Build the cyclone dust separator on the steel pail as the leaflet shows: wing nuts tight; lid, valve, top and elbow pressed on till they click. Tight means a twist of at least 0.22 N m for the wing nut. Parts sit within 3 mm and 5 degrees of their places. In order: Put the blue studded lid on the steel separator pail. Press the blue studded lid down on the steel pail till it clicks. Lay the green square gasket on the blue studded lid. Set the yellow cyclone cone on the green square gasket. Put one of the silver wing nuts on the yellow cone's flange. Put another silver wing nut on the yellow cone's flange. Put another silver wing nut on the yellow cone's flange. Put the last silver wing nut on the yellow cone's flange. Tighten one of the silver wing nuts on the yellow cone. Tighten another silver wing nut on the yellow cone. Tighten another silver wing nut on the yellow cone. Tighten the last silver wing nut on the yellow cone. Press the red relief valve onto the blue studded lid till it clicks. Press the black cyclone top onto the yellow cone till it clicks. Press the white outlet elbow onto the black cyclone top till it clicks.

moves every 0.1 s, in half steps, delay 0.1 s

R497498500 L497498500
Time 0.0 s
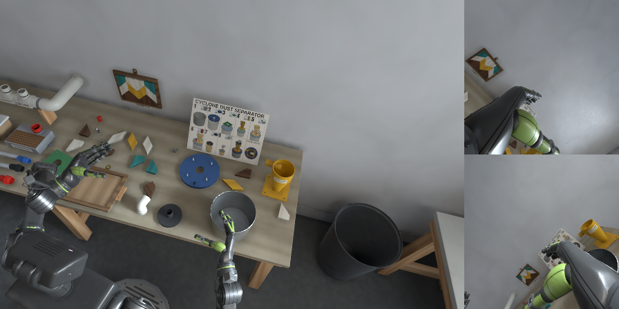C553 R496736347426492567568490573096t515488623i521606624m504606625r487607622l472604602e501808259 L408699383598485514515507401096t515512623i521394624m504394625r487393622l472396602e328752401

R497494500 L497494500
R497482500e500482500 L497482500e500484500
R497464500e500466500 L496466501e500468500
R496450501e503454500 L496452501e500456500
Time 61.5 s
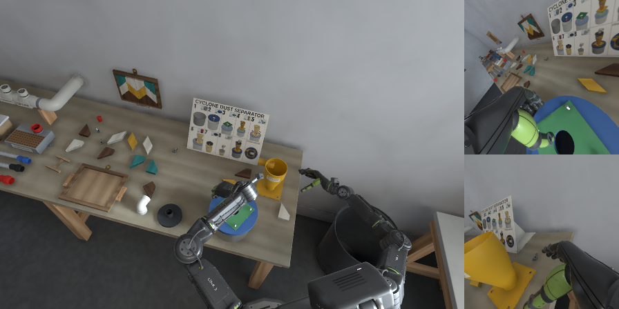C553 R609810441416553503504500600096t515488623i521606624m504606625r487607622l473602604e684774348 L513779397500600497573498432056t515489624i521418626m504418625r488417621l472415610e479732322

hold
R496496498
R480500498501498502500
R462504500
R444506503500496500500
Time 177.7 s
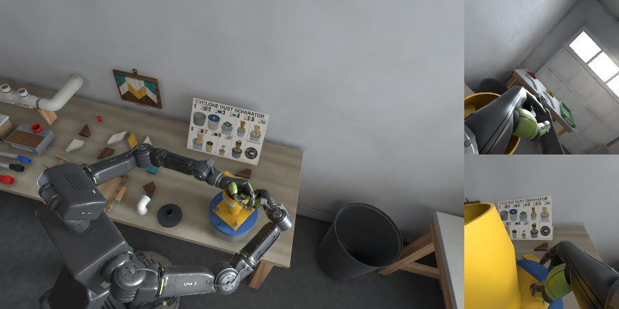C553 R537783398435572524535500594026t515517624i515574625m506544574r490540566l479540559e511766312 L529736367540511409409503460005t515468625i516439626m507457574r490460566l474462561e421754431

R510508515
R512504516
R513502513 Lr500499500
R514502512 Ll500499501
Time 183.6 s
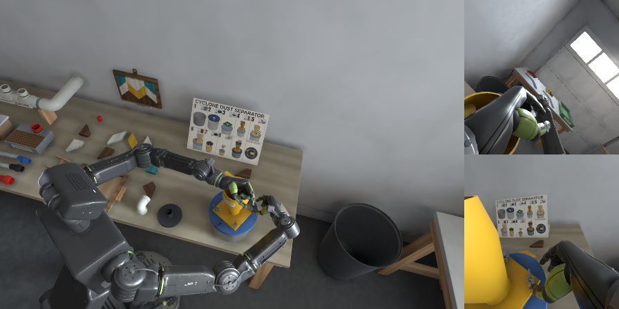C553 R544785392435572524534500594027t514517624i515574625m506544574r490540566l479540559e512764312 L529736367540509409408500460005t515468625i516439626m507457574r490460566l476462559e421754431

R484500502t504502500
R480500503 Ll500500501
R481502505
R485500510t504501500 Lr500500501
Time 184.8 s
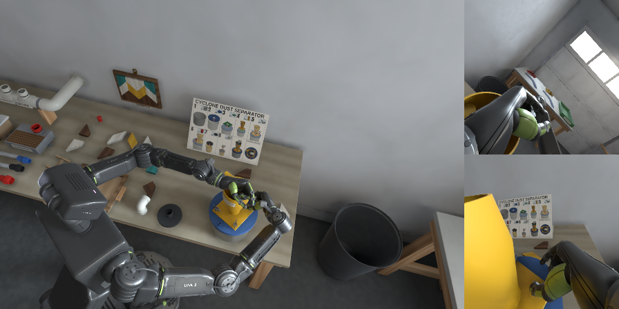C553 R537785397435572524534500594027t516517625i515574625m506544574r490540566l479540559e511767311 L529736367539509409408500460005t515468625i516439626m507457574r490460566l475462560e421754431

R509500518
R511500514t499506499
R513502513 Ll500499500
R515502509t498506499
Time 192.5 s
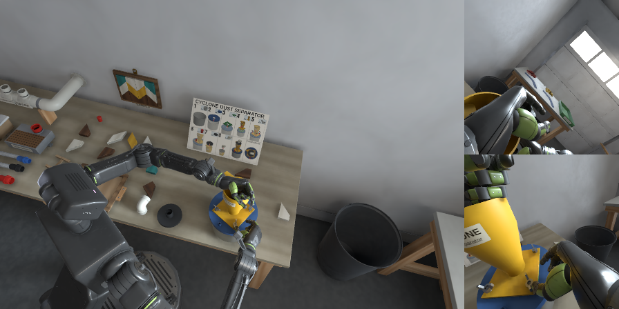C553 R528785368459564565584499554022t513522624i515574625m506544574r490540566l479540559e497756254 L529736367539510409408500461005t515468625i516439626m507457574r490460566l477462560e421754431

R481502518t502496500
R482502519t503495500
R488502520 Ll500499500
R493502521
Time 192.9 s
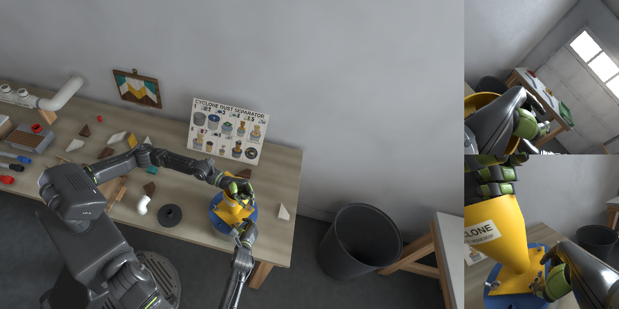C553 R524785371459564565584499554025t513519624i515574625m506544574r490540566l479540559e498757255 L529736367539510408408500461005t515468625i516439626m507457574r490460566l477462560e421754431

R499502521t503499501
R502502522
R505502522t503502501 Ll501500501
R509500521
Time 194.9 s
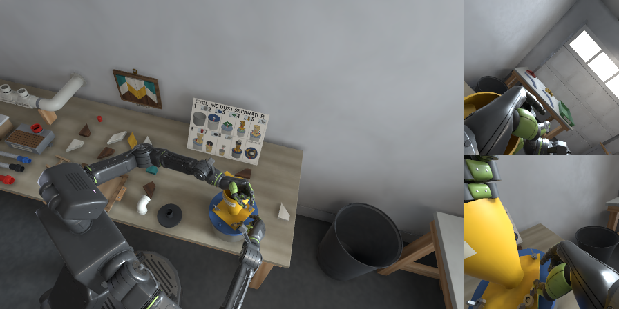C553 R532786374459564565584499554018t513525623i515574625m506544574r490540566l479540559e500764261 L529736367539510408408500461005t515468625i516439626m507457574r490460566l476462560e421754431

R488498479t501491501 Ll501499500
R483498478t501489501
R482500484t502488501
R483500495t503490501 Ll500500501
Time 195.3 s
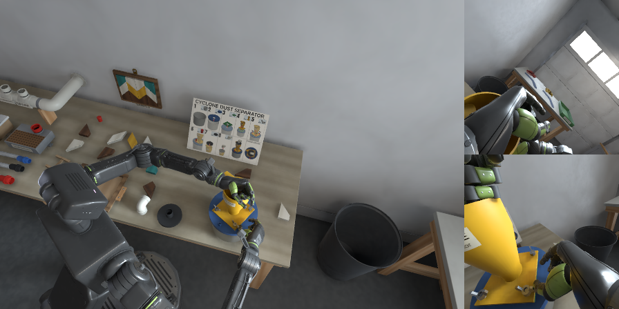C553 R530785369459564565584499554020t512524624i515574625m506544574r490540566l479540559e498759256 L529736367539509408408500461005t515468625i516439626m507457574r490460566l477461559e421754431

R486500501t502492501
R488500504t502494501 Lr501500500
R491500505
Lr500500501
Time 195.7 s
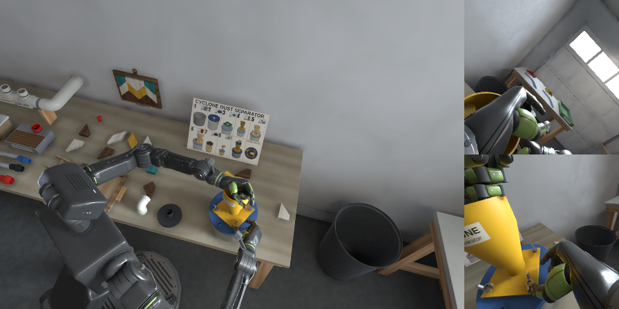C553 R528785368459564565584499554026t514518624i515574625m506544574r490540566l479540559e497757254 L529736367539509408408500461005t515468625i516439626m507457574r490460566l477462560e421754431

hold
Rt503498500
hold
Rt503499500
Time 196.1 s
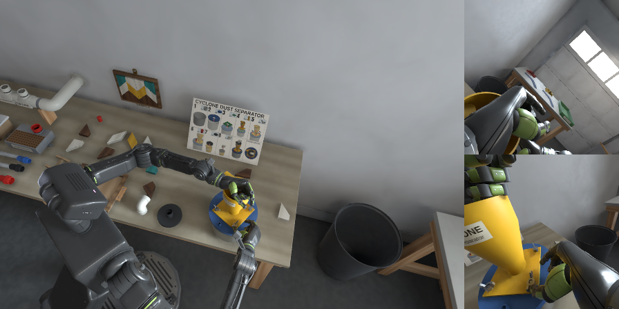C553 R527785369459564565584499554028t515516625i515574625m506544574r490540566l479540559e497757254 L529736367539510408408500461005t515468625i516439626m507457574r490460566l477462560e421754431

R498500504t502500500 Lr501500500
R492498509t502501500
R484498512
R482498516t503501500
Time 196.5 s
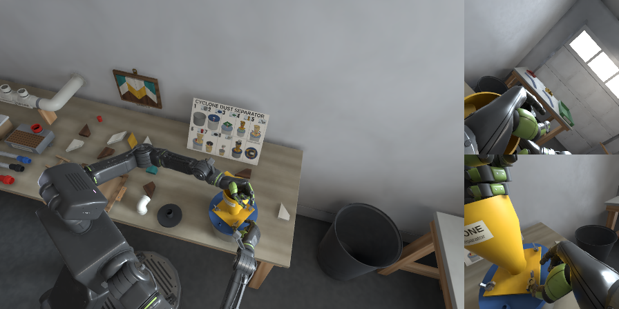C553 R526785369459564565584500554027t514517624i515574625m506544574r490540566l479540559e497757254 L529736367539510408408500461005t515468625i516439626m507457574r490460566l477462560e421754431

R485500517t503501500
R492502519
R496502521
R499504521t503501501
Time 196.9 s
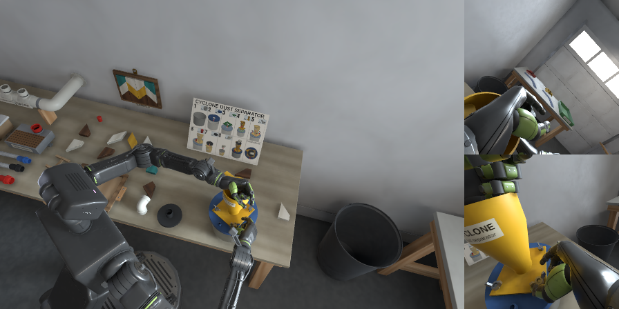C553 R523785372459564565584499554026t515518624i515574625m506544574r490540566l479540559e498759255 L529736367539510408408501461005t515468625i516439626m507457574r490460566l477462560e421754431

R503504520
R508502519t502503500 Lr501500499
R510500520t501504500
R516500518t501505499
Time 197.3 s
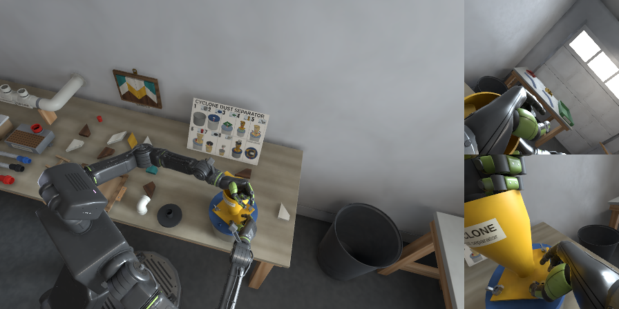C553 R524786375458564565584500554028t516516625i515574625m506544574r490540566l479540559e499763259 L529736367539510408408501461005t515468625i516439626m507457574r490460566l477462560e421754431

R518502514t500506499
R517502509
R518500506t499506499
R517500505t499507499
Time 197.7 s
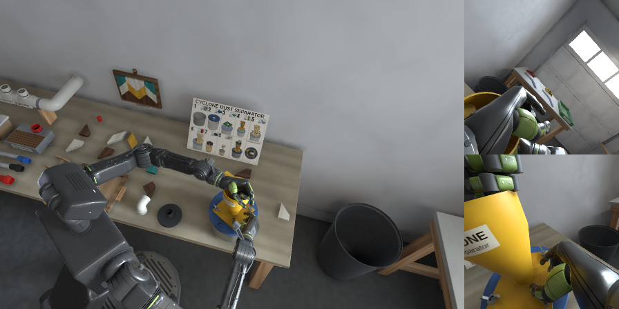C553 R526786378458564565584499554027t517517625i515574625m506544574r490540566l479540559e500766262 L529736367539510408408501461005t515468625i516439626m507457574r490460566l477462560e421754431

R517500502
R517502499t498508499
R519502495
R517504492t496505500
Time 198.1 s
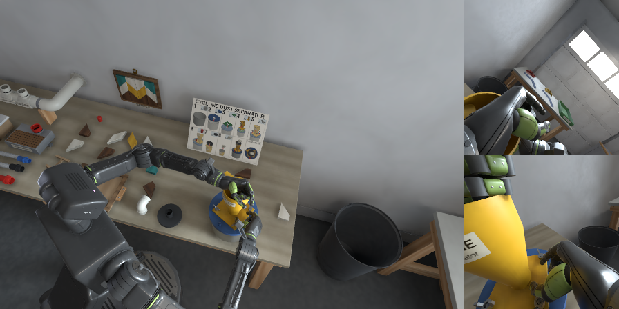C553 R529785378459564565584499554023t518520624i515574625m506544574r490540566l479540559e501767264 L529736367538510408408501461005t515468625i516439626m507457574r490460566l477462560e421754431

R514504489t495503500 Lr500500501
R512504486t495501500 Ll500499500
R506502485t495498500
R500500487t499496500
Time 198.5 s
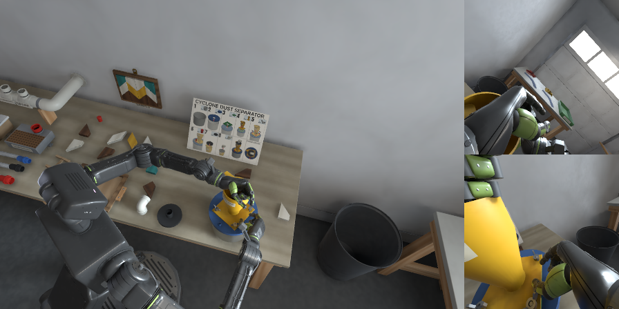C553 R532786376459564565584500554018t515525624i515574625m506544574r490540566l479540559e500766263 L529736367539510408408500461005t515468625i516439626m507457574r490460566l477461560e421754431

R494500487t501495500
R491500482t502494501 Lr501500500
R490498477t501491501
R485498478t502488502 Lr501500499l499500501
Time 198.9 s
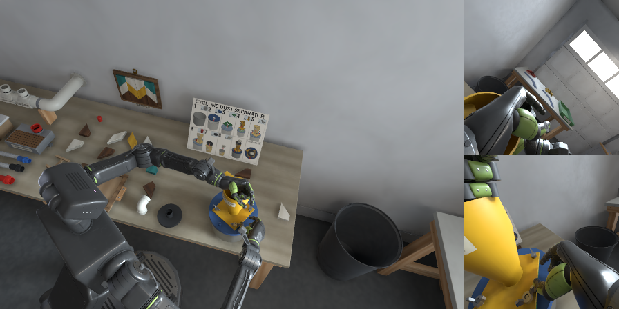C553 R532786372459564565584499554016t514528623i515574625m506544574r490540566l479540559e499763259 L529736367539510408408500461005t515468625i516439626m507457574r490460567l477461559e421754431

R482498484t502488502
R481500492t503489501
R483498501t502491500
R485500507 Ll501500501
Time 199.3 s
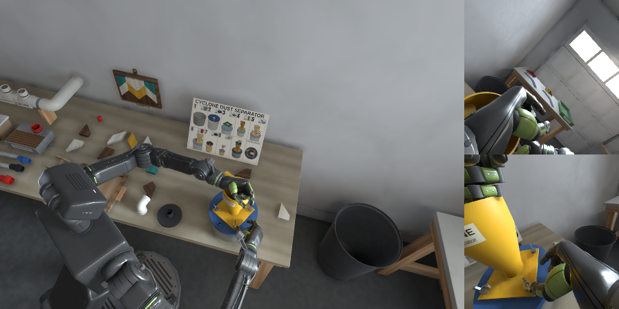C553 R529786368459564565584499554024t515520625i515574625m506544574r490540566l479540559e497758254 L529736367539510408408500461005t515468625i516439626m507457574r490460566l476461560e421754431

R483500511
R481500512
R480500516t502497501
R484502518t502499501 Lr500499500
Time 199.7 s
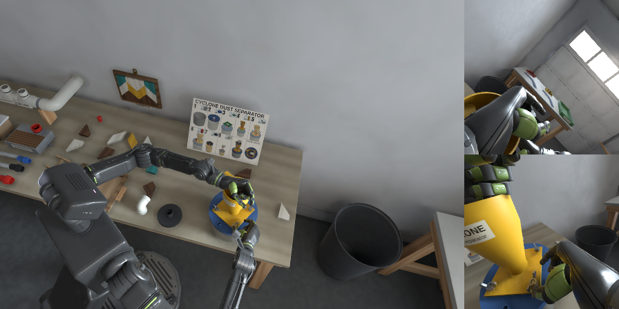C553 R526785369459564565584499554029t515515624i515574625m506544574r490540566l479540559e497758254 L529736367539510408408500461005t515468625i516439626m507457574r490460566l477462560e421754431

R489502519t501502501
R496502521t501503500
R499502521t501504500
R503502520t501504500 Lr501500501
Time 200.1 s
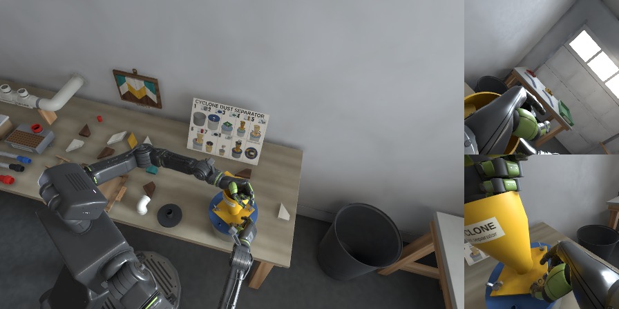C553 R523786373459564565584499554029t515515625i515574625m506544574r490540566l479540559e498761256 L529736367538510408408500461005t515468625i516439626m507457574r490459566l477462560e421754431

R508502519t501504500e508512517
R512502519t501505499
R516500518 Lr501500500
R517500515t501506499 Ll500500499
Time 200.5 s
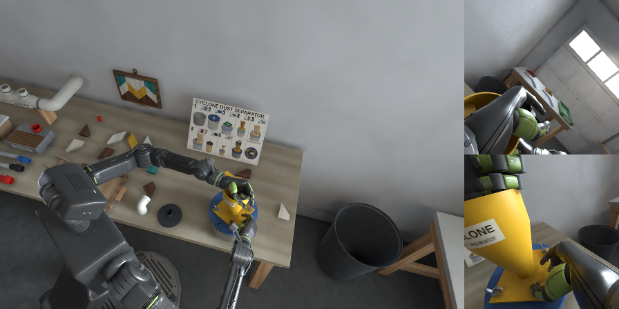C553 R524786376458564565584500554028t515516625i515574625m506544574r490540566l479540559e500764260 L529736367538510408408501462005t515468625i516439626m507457574r490459567l477462560e421754431

R517500509t501506499
R518500506t501507499 Lr501501500
R518500504t500507499
R517500502t500508500
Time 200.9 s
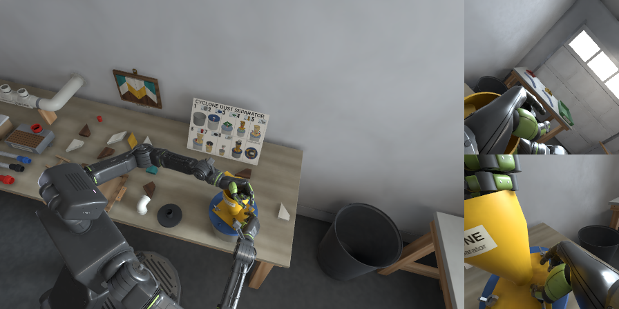C553 R527786378458564565584499554027t516517624i515574625m506544574r490540566l479540559e501766263 L529736367538510408408501462005t515468625i516439626m507457574r490460567l477462560e421754431

R517500499t499508500 Lr501500499
R519500495t498508499
R517502492t496505499
R514502489t495503499
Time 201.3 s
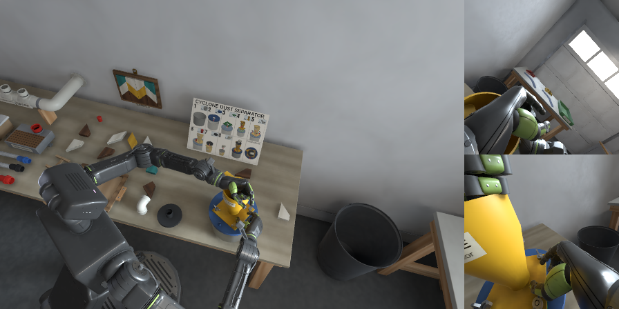C553 R530786378459564565584499554022t519522624i515574625m506544574r490540566l479540559e501766264 L529736367538510408408501462005t515468625i516439626m507457574r490460566l477462560e421754431

R512504486t494501500
R504504486t495498500 Lr500499500
R500500487t499496501
R497498487t501495501
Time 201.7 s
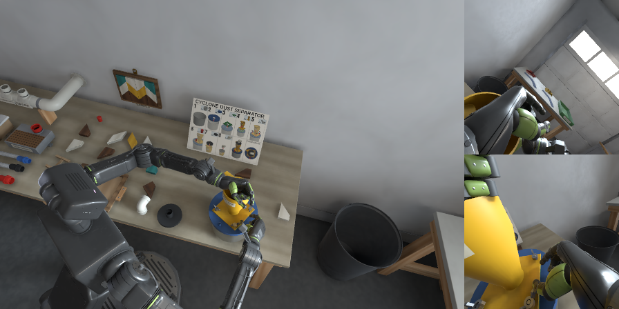C553 R532786375459564565584500554019t513525624i515574625m506544574r490540566l479540559e500765262 L529736367539510408408501461005t515468625i516439626m507457574r490460566l477462559e421754431

R495498484t502494501 Ll500499500
R490498477t502491501
R483498475t502489501 Ll500500501
R481498482t502488501 Lr501500500
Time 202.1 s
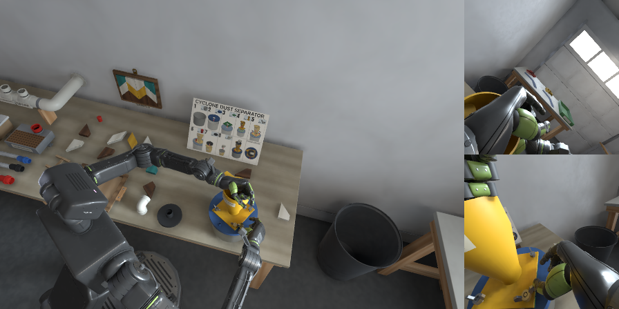C553 R532786371459564565584499554017t514526624i515574625m506544574r490540566l479540559e499762258 L529736367539510408408500461005t515468625i516439626m507457574r490459566l477461559e421754431

R481498492t502489501
R483498501t502491501
R487500506
R491500505
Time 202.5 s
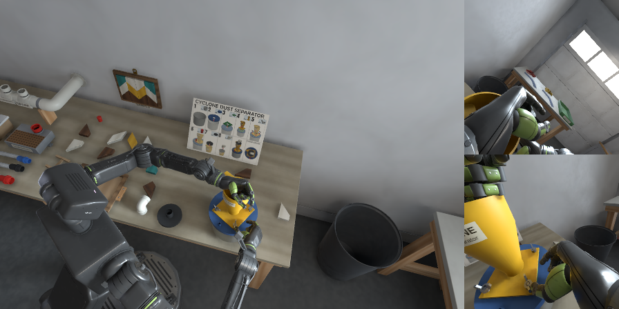C553 R528786368459564565584499554025t515519624i515574625m506544574r490540566l479540559e497757254 L529736367538510408408500461005t515468625i516439626m507457574r490459566l477462560e421754431

R495500504 Lr501501500
Rt502496500
Rt502497500 Ll500499501
Rt502498500
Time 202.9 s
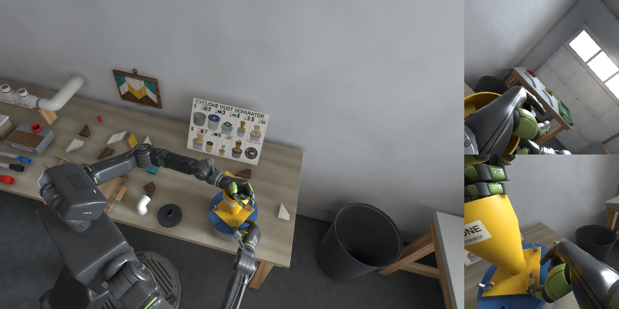C553 R527786369459564565584499554028t515516625i515574625m506544574r490540566l479540559e497757254 L529736366538510408408501462005t515468625i516439626m507457574r490460566l477462560e421754431

Rt502499500
R498500504t502500500
R492500506 Lr500499500
R486500511t502501500
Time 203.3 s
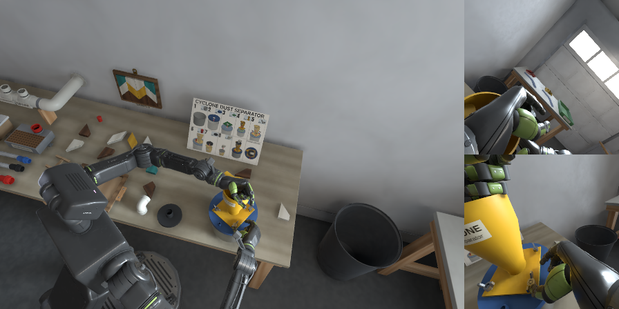C553 R527786369458564565584500554028t515516624i515574625m506544574r490540566l479540559e497757254 L529736366538510408408501462005t515468625i516439626m507457574r490460566l477462560e421754431

R482500516t502501500
R484500518t502501500
R489502519 Lr501500500
R495502519
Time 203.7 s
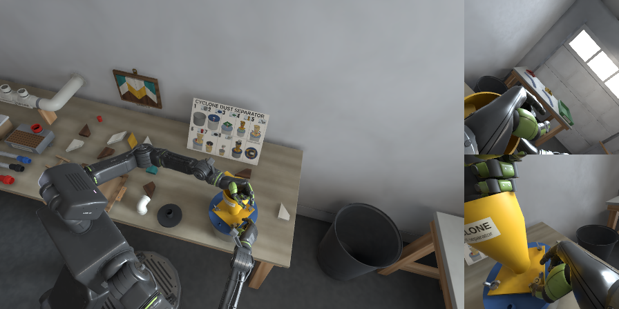C553 R524786371459564565584499554026t515518624i515574625m506544574r490540566l479540559e498758255 L529736366538510408408501462005t515468625i516439626m507457574r490460566l477462560e421754431

R499502521t502501501
R503502520 Ll501500501
R506502521t502503500
R510502520t501505500
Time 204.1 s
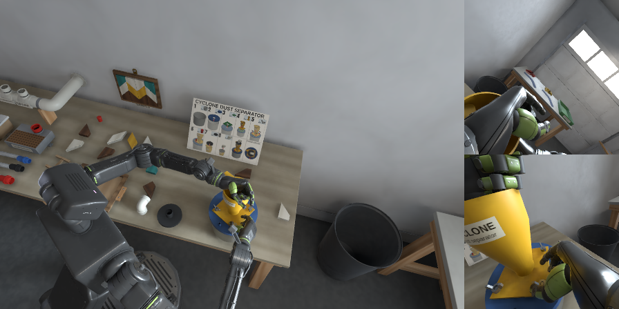C553 R523786375458564565584500554028t515516625i515574625m506544574r490540566l479540559e499762258 L529736366538510408408501462005t515468625i516439626m507457574r490460566l477462560e421754431

R515500516
R518500514t501506499 Ll500499500
R519500511
R518500506t500507499
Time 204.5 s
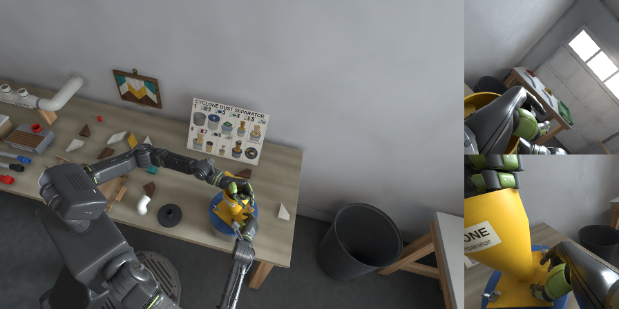C553 R526786378458564565584500554028t516516625i515574625m506544574r490540566l479540559e500766262 L529736366538510408407501462005t515468625i516439626m507457574r490460566l478462560e421754431

R515500503
R517500502t499508499
R517502499
R519502495 Lr501501499
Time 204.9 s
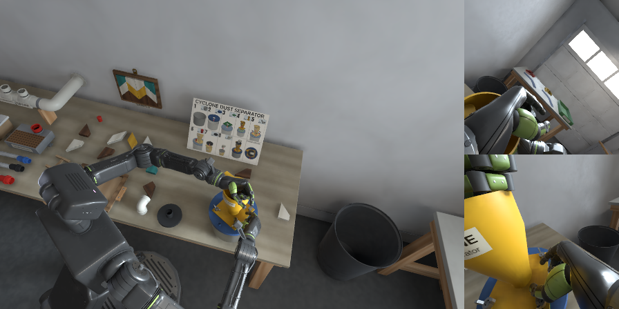C553 R528786379459564565584499554026t517518625i515574625m506544574r490540566l479540559e501767264 L529736366538510408407501462005t515468625i516439626m507457574r490460566l478461560e421754431

R515502490t496504499
R513502487
R512504486t495501500
R506504485t495498500
